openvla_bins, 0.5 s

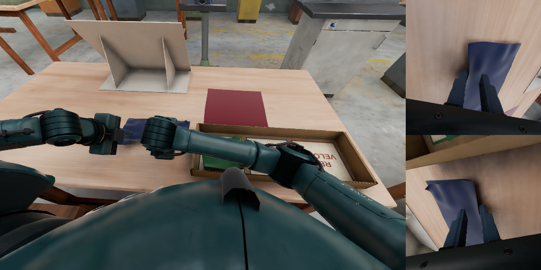R -107 19 515, -9 10 99, -8 99 -10, 21. L -254 9 523, 19 11 98, 8 -99 10, 21. Base. Head 10 52. Camera 442, 0 -62 -79

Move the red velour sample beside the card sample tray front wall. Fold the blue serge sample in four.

127 125 109 99 126 130 49 127 126 109 98 125 128 49 128 128 128 128 128
